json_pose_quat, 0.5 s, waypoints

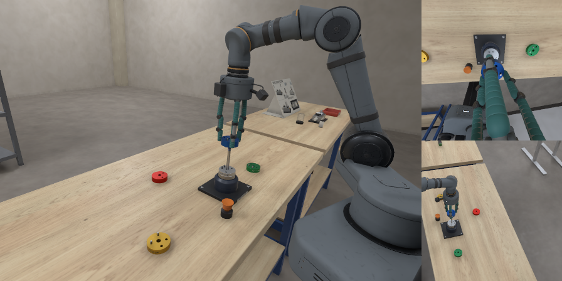R 492 89 1055, 0 1 -100, 90 -43 0, 56. Base. Camera -79 516 1323, 79 -49 -36, -50 -86 7
{"arm": {"position": [0.492, 0.089, 1.055], "rotation": [0.003, -0.846, -0.534, -0.004], "gripper": 0.056}, "base": [0.000, 0.000, 0.000]}

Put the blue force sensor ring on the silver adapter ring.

{"arm": {"position": [0.495, 0.086, 1.041], "rotation": [-0.001, -0.836, -0.548, -0.005], "gripper": 0.047}, "base": [0.000, 0.000, -0.001]}
